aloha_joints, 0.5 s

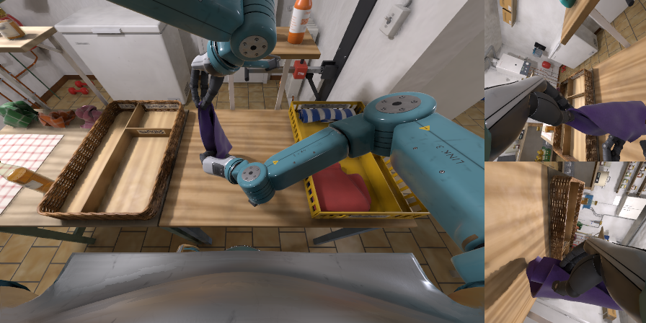R joints 84 13 -115 118 -3 -64 31, 426 74 146, 83 0 -57, 0 100 0, 33, tips 15 23 124, 21 71 126, 4 72 125. L joints 130 2 -120 92 95 -98 109, 478 101 315, -15 32 -94, -78 -61 -9, 0, tips 13 -39 125, 21 -51 126, 4 -50 127. Torso joints 341. Base. Head 0 57. Camera 126 0 583, 54 0 -84, 0 -100 0
[2.263, 0.034, -2.102, 1.608, 1.651, -1.716, 1.910, 0.00, 0.013, -0.039, 0.125, 0.021, -0.051, 0.126, 0.004, -0.050, 0.127, 1.462, 0.226, -2.011, 2.066, -0.051, -1.122, 0.534, 0.35, 0.015, 0.023, 0.124, 0.021, 0.071, 0.126, 0.004, 0.072, 0.125, 0.341, 0.000, 0.000, 0.000, 0.001, 1.000]

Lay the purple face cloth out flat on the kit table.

[2.264, 0.034, -2.102, 1.608, 1.651, -1.717, 1.910, 0.00, 0.016, -0.059, 0.118, 0.020, -0.040, 0.121, 0.005, -0.043, 0.123, 1.440, 0.219, -2.019, 2.052, -0.075, -1.125, 0.537, 0.26, 0.015, 0.028, 0.124, 0.021, 0.065, 0.125, 0.004, 0.067, 0.125, 0.341, 0.000, 0.000, 0.000, 0.001, 1.000]
